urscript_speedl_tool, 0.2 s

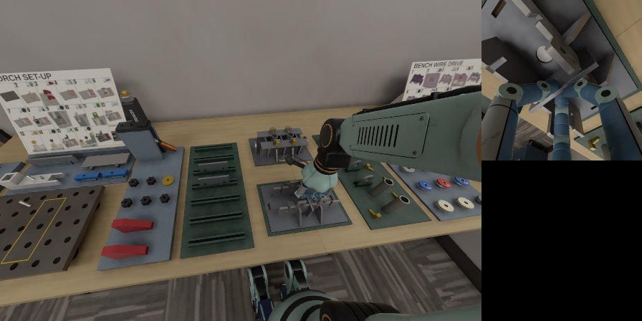R 218 476 254, 1 100 0, 90 -1 44, 0, tips 0 -13 144, 5 5 141, -4 2 145. Base. Camera 536, 0 77 64, 100 0 0

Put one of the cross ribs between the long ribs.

speedl(in_tool([0.000, -0.001, 0.006, 0.00, 0.00, 0.00]), a=5)
rq_move(213)
set_thumb([0.000, 0.000, 0.000])
set_index([-0.006, 0.007, -0.005])
set_middle([0.000, 0.000, 0.000])
set_base([0.000, 0.000, 0.00])
